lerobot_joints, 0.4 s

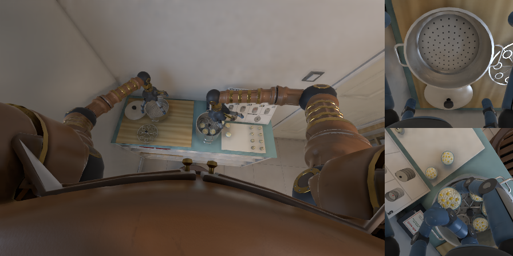R joints 35 70 -118 109 59 -92 -13, 520 -160 223, -2 -34 -94, -13 94 -33, 96, tips 0 -141 158, 30 1 180, 0 -26 113, -31 0 180. L joints 59 54 -98 80 55 -78 75, 675 374 142, -1 0 -100, -67 -74 0, 195, tips 0 124 169, 123 0 170, 0 -124 170, -124 0 170. Torso joints 650. Base. Camera 97 8 1050, 39 4 -92, 10 -100 0
{"right_j1.pos": 34.9, "right_j2.pos": 69.9, "right_j3.pos": -117.7, "right_j4.pos": 108.9, "right_j5.pos": 59.4, "right_j6.pos": -92.0, "right_j7.pos": -13.2, "right_grip.pos": 49, "right_thumb_x.pos": 0.0, "right_thumb_y.pos": -141.3, "right_thumb_z.pos": 158.2, "right_index_x.pos": 30.2, "right_index_y.pos": 1.1, "right_index_z.pos": 179.9, "right_middle_x.pos": 0.0, "right_middle_y.pos": -25.9, "right_middle_z.pos": 113.1, "right_ring_x.pos": -30.9, "right_ring_y.pos": -0.1, "right_ring_z.pos": 180.2, "left_j1.pos": 58.6, "left_j2.pos": 54.0, "left_j3.pos": -97.8, "left_j4.pos": 79.5, "left_j5.pos": 55.2, "left_j6.pos": -77.7, "left_j7.pos": 75.0, "left_grip.pos": 100, "left_thumb_x.pos": 0.0, "left_thumb_y.pos": 124.2, "left_thumb_z.pos": 169.5, "left_index_x.pos": 123.4, "left_index_y.pos": -0.2, "left_index_z.pos": 170.3, "left_middle_x.pos": -0.1, "left_middle_y.pos": -123.7, "left_middle_z.pos": 170.4, "left_ring_x.pos": -123.6, "left_ring_y.pos": 0.1, "left_ring_z.pos": 170.0, "t1.pos": 649.6, "forward.pos": 0.0, "left.pos": 0.0, "turn_left.pos": 0.0}

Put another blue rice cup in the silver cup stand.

{"right_j1.pos": 32.9, "right_j2.pos": 69.1, "right_j3.pos": -117.5, "right_j4.pos": 107.8, "right_j5.pos": 58.5, "right_j6.pos": -91.5, "right_j7.pos": -14.0, "right_grip.pos": 49, "right_thumb_x.pos": 0.0, "right_thumb_y.pos": -141.5, "right_thumb_z.pos": 157.9, "right_index_x.pos": 19.8, "right_index_y.pos": 1.0, "right_index_z.pos": 175.4, "right_middle_x.pos": 0.0, "right_middle_y.pos": -25.8, "right_middle_z.pos": 113.0, "right_ring_x.pos": -21.1, "right_ring_y.pos": -0.3, "right_ring_z.pos": 176.2, "left_j1.pos": 58.6, "left_j2.pos": 54.0, "left_j3.pos": -97.8, "left_j4.pos": 79.7, "left_j5.pos": 55.2, "left_j6.pos": -77.8, "left_j7.pos": 75.0, "left_grip.pos": 100, "left_thumb_x.pos": 0.0, "left_thumb_y.pos": 124.2, "left_thumb_z.pos": 169.5, "left_index_x.pos": 123.3, "left_index_y.pos": -0.3, "left_index_z.pos": 170.3, "left_middle_x.pos": -0.1, "left_middle_y.pos": -124.1, "left_middle_z.pos": 170.2, "left_ring_x.pos": -123.6, "left_ring_y.pos": 0.2, "left_ring_z.pos": 169.9, "t1.pos": 649.5, "forward.pos": 0.0, "left.pos": -0.1, "turn_left.pos": 0.0}
